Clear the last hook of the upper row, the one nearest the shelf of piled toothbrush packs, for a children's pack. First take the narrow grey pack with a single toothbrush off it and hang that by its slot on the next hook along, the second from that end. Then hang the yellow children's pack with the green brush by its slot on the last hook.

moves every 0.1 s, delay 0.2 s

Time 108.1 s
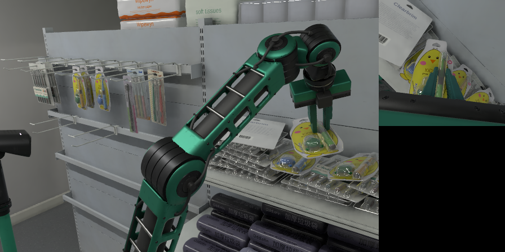C517 R576576480523581554597479490021e480572413

R466493506509501499500
R463494509509501499500
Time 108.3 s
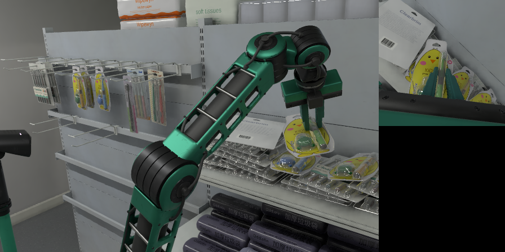C517 R571574480525577559597478488021e476572407

R459494513509500500500
R453493513511501500500e514519460
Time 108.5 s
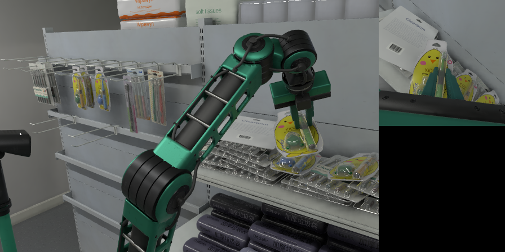C517 R564573482527573563596478485021e472573399

R446491515512501500500e521524458
R444489514513501500500
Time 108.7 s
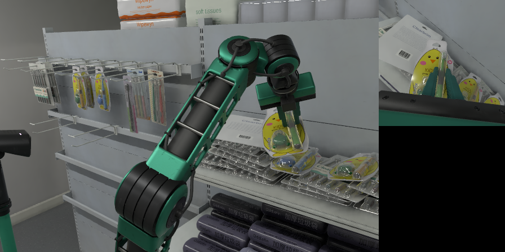C517 R556572484528568568596478483021e471576390

R443489515513501500500
R445490515513501499500
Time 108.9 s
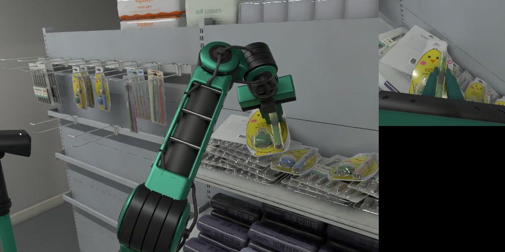C517 R545570488529562573596479479021e472581379

R444490516514501498500e530524481
R446492517515501499500e531522487
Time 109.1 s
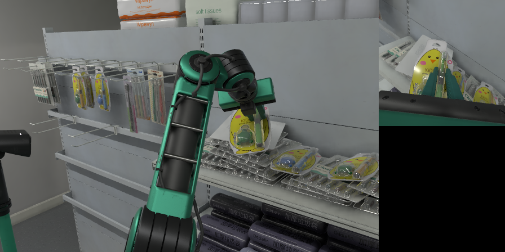C517 R534568491531555578595481476021e475587371

R446494518516502499500e530519492
R447497519516502498500e525514497
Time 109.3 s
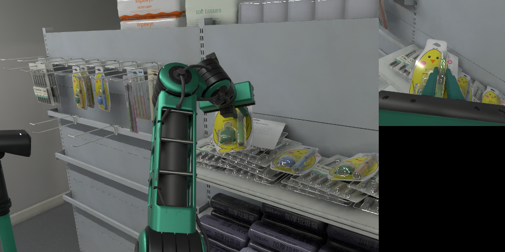C517 R523567495533546582594481472021e479592365

R447499519517502497500e521510500
R447499520517502496500e515504505
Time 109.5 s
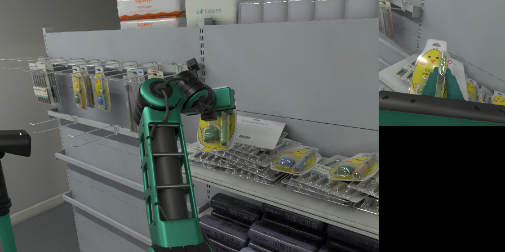C517 R513566499535536586594484468021e483596362

R449498521518503496500e508496510
R450499523518503496500e500488514
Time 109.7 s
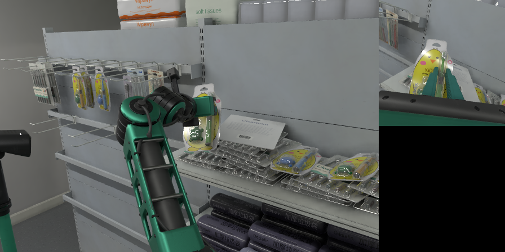C517 R505566502537527589593485466021e486599360

R452499523518503496500e491482518
R451499522519503496500e482475523
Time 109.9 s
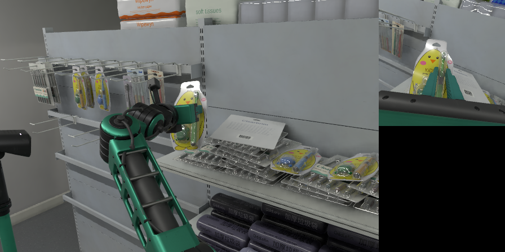C517 R492566508541512591591487461021e486599361

R450499521519503496500e471469528
R448500521519503495500e460463536
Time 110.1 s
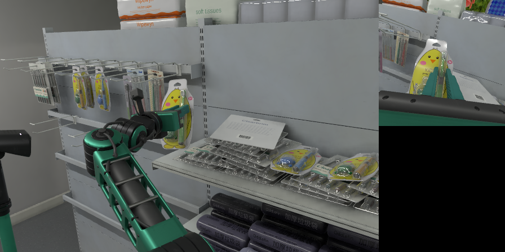C517 R483566513543499590590490457021e484596363

R449501521518504495500e449458547
R451501522518504496500e443457560
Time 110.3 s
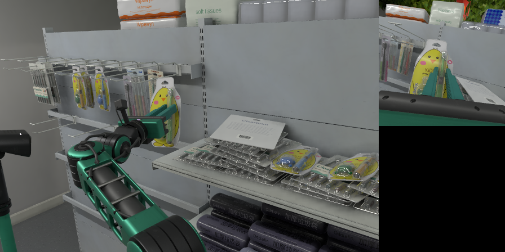C517 R473566517545486588589494454021e478590367

R455501523516503496500e441461567
R464501523512502497500e446471560
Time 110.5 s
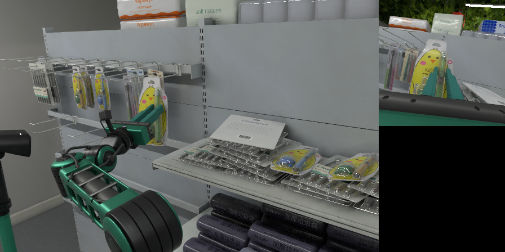C517 R463566522547473584587497451021e468583375

R471501524508502498500e452480551
R478500526e461486544
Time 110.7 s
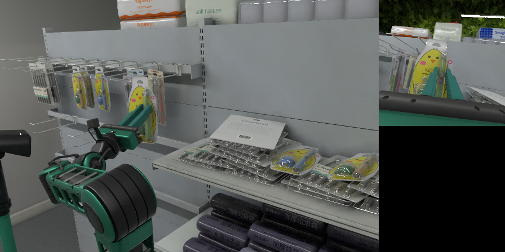C517 R454567527547464580586499449021e457575386

R481500526e471490539
R484499523e479493532
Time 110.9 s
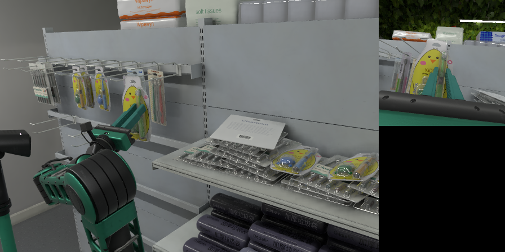C517 R449567532548460578586501448021e447571396

R488499515e487495524
R493499508e493497516
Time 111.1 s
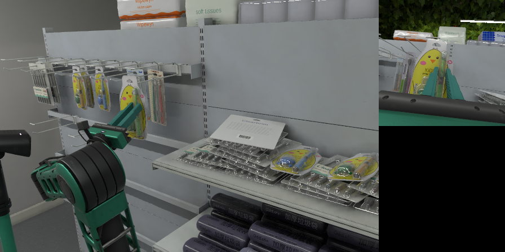C517 R446567538548459577585501448021e441569403

hold
hold
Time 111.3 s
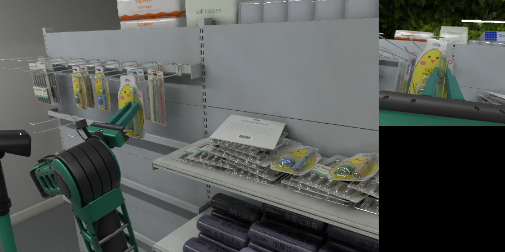C517 R444567541548459578585501448021e438569406

hold
R501501502
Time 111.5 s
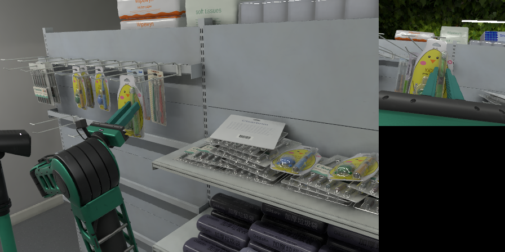C517 R444567541548459578585501448021e437569407

R502503505e496498513
R504505507e494498514
R504504506e494498514
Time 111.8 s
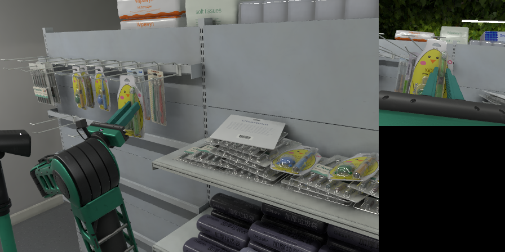C517 R444567541548459578585501448021e437569407

R504504507e495498513
R504503506e495498514
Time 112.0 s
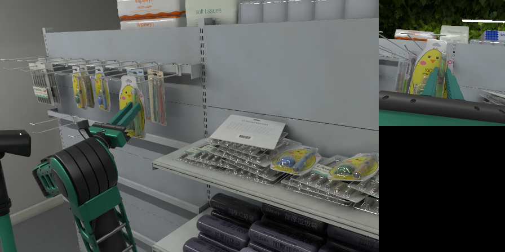C517 R444568542548459578585501448021e436569408

R504503506e496498515
R503504506e497498515
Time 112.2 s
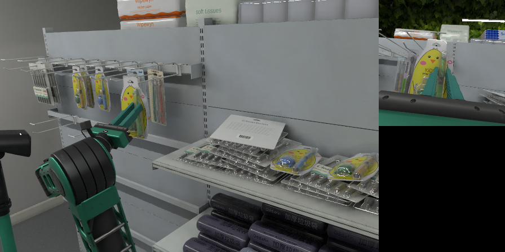C517 R446569544548459578585501448021e435569408

R501502503
hold
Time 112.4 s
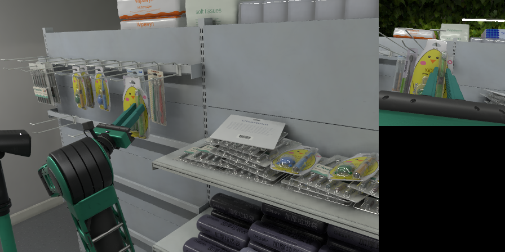C517 R447570546548459578585501448021e434569409

hold
hold
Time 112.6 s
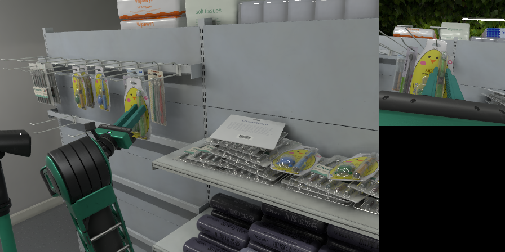C517 R448571547548459578585501448021e433569410

R505501507501501500500e499497522
R511502515500503499500e498495532
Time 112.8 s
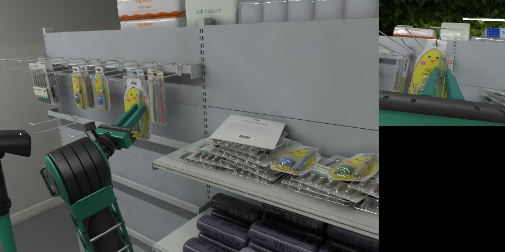C517 R448571547548459578585501448021e433569409

R519503524500506499500e501494546
R522500525500508500500e509494555
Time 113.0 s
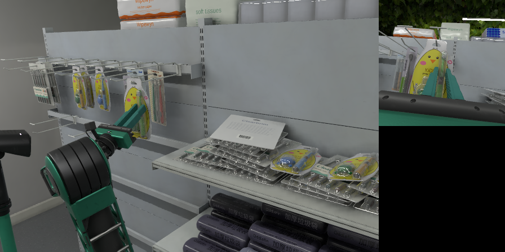C517 R448571547548459577585501448021e432569410

R521501524500507500500e515495554
R515500517500505500533e516497544
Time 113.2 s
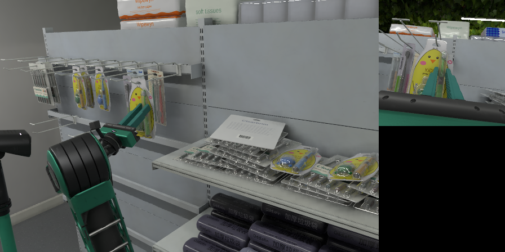C517 R452572552551459576583500445021e431568416

R508500508e512498529
Re509499518
